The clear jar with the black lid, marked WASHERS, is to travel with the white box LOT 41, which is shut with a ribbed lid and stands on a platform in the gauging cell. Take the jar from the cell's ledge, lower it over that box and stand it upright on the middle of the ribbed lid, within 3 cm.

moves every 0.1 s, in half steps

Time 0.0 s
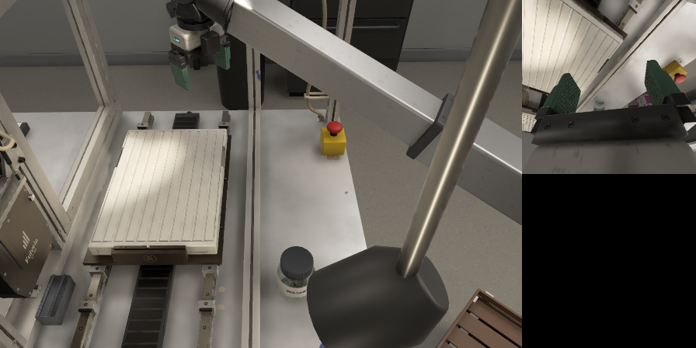C546 R470622436500600500571500571094e491581425

R501498502
R507500486501500502500
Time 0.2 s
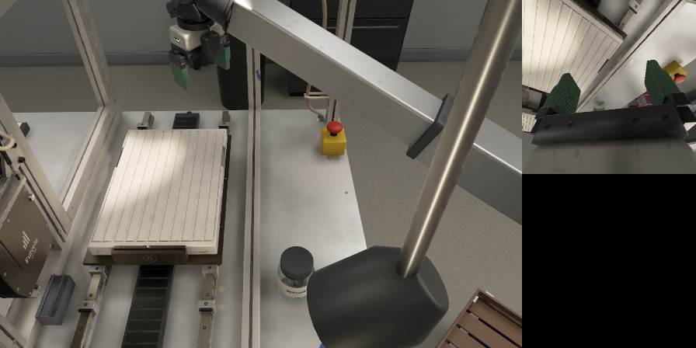C546 R470622436500600500571500571094e491581425

R520504464
R533508437501500502500
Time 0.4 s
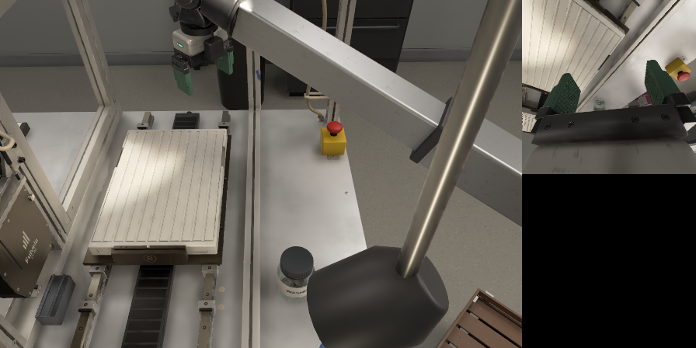C546 R473623431499600500571500571094e493582422

R543512420500500500500
R549514409
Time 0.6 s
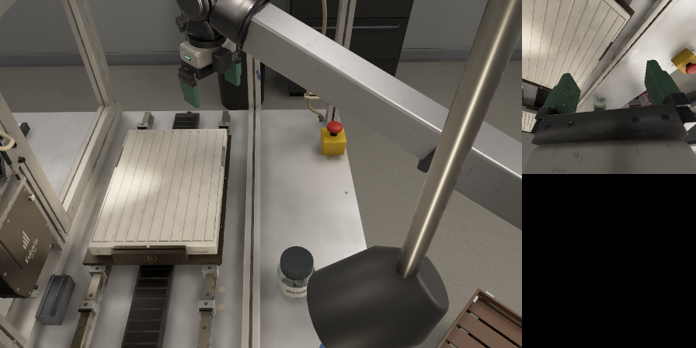C546 R478625422499600501571500571094e498583413

R550514406499500498500
R551516403
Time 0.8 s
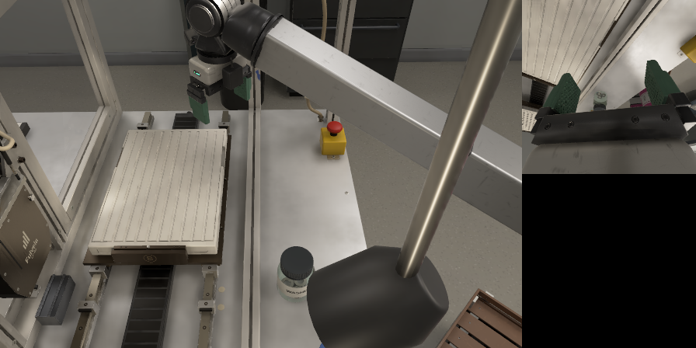C546 R483626412500600501571500571094e503585404

R552520405
R551520403
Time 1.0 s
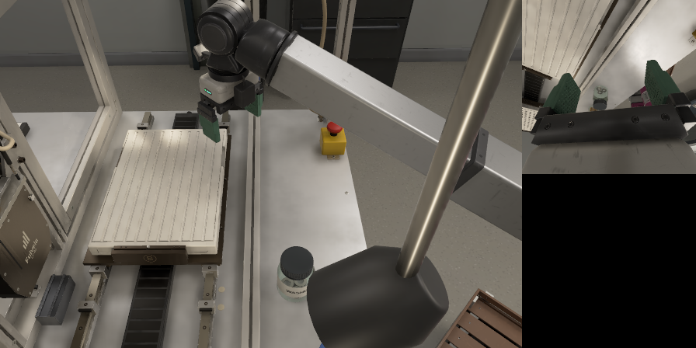C546 R488629401500600501571500571094e509588394

R551520403
R551520402
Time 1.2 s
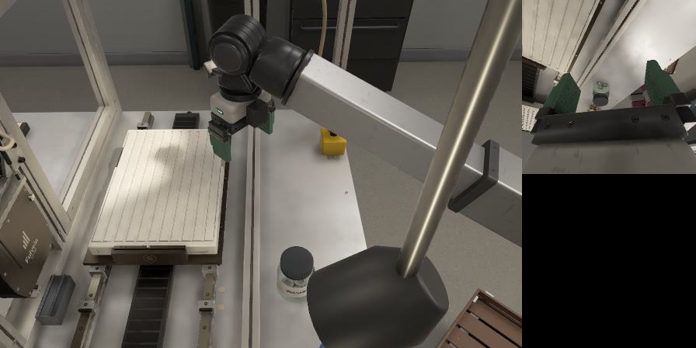C546 R494631391500600501571500571094e514590384

R549520404
R550520406
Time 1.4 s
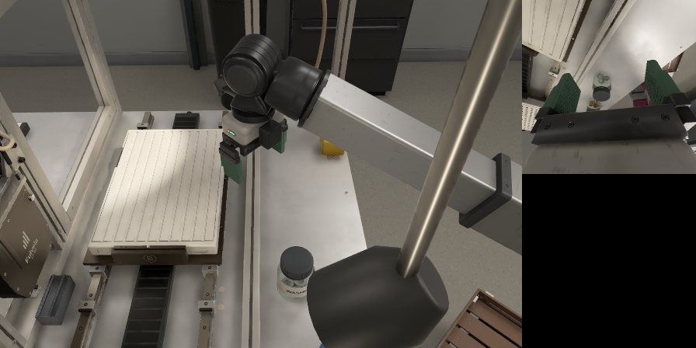C546 R499634380500600501571500571094e520593374

R548522407
R548526407
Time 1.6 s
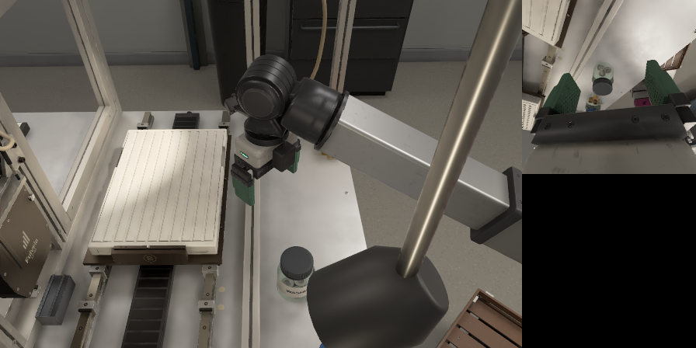C546 R503636373500600501571500571094e525595365

R547530409
R545534415
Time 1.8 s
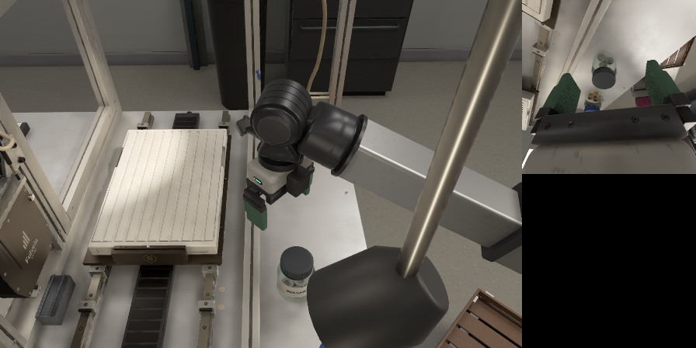C546 R509640361500600501571500571094e530599356

R539534426
R530532440
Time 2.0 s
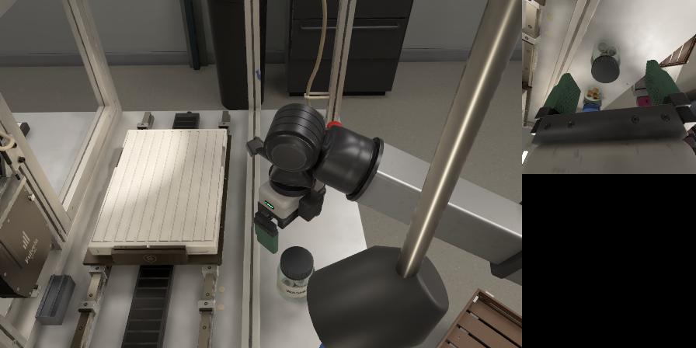C546 R513644353500600501571500571094e535602348

R522530459
R514520475
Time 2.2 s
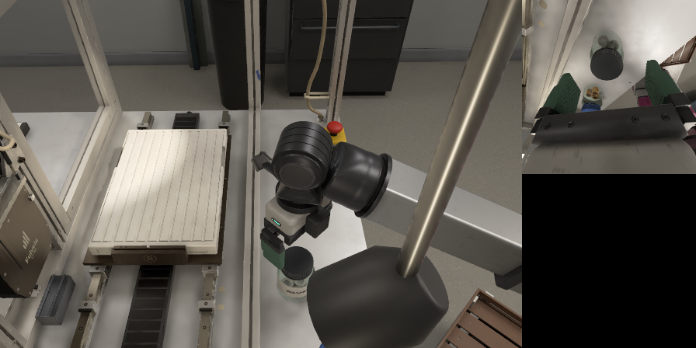C546 R515647349500600501571500571094e537606344

hold
hold
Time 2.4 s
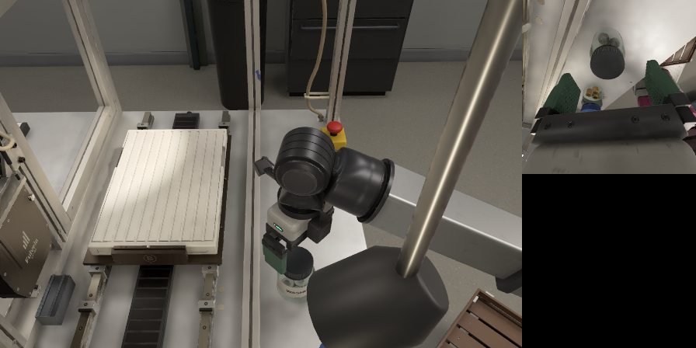C546 R515647348500600500571500571094e538607342

hold
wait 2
R503496503
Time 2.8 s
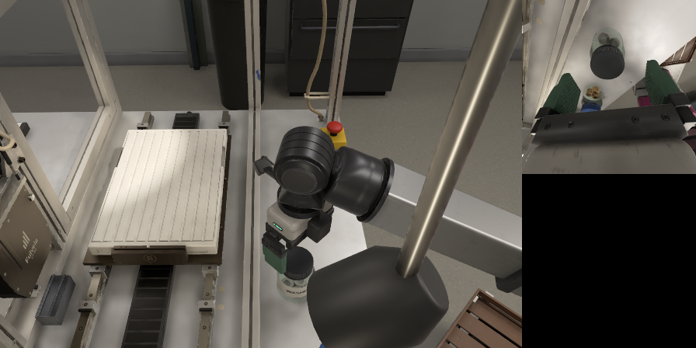C546 R515647348500600500571500571094e538607343

hold
R502496504
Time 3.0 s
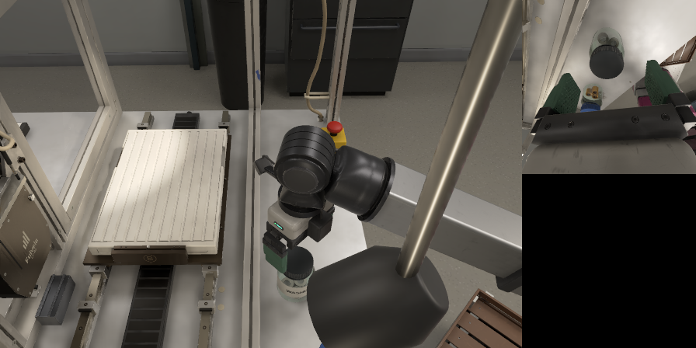C546 R515647348500600500571500571094e538606343

hold
hold
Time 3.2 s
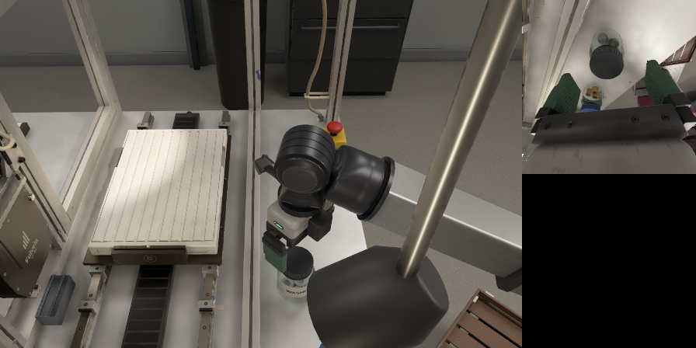C546 R515647349500600500571500571094e538606343

R502518499
R503542497
